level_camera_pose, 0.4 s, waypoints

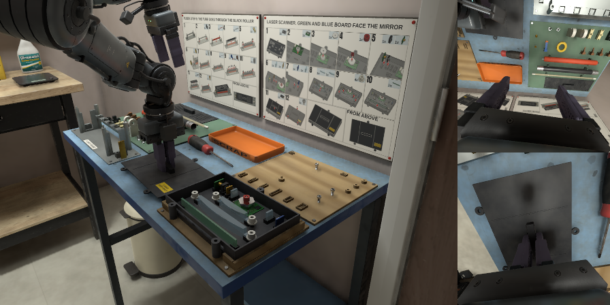R -165 365 745, 0 100 0, 81 0 59, 13. L -164 150 956, 16 98 10, -53 0 85, 94. Base. Camera 385, -1 41 91, 100 3 0
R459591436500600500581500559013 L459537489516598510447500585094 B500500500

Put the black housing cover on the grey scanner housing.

R459583436500600500581500559000
